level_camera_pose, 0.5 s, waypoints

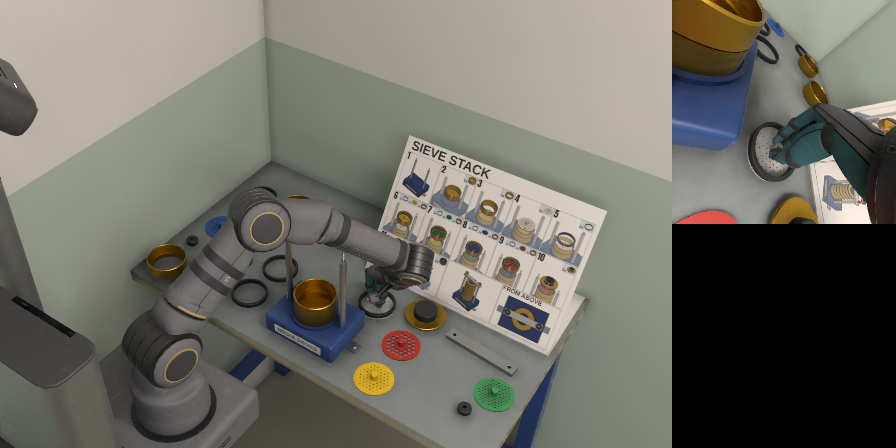R 97 1189 1143, 0 100 0, -43 0 90, 6, tips 12 29 105, 18 47 106, 3 48 105. Base. Camera 1207, 1 65 76, 100 -1 0
R524797536500600500457500590006t500500500i500500500m500500500 B500500500

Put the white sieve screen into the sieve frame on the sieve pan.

R524796536500600500457500590000t501511496i499494498m500498499
